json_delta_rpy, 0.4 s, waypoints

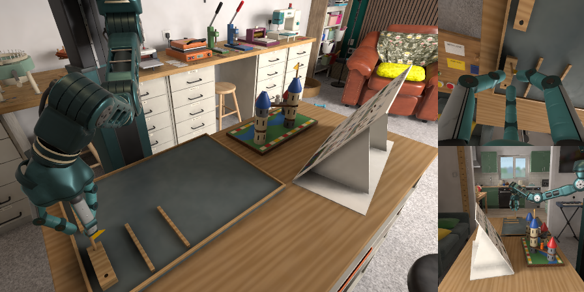R 450 -454 106, 0 0 -100, 55 84 0, 22, tips 0 -19 152, 17 10 153, -17 10 152. Base. Camera 829 -546 470, -47 68 -56, 83 56 -2

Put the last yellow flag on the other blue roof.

{"arm": {"position": {"x": 1.5, "y": 1.2, "z": -47.5}, "rotation": {"roll": 0.0, "pitch": -0.1, "yaw": -0.1}, "thumb": {"thumb_x": 0.0, "thumb_y": 1.5, "thumb_z": 0.0}, "index": {"index_x": -1.4, "index_y": -1.2, "index_z": 0.0}, "middle": {"middle_x": 1.0, "middle_y": -0.5, "middle_z": 0.0}}}
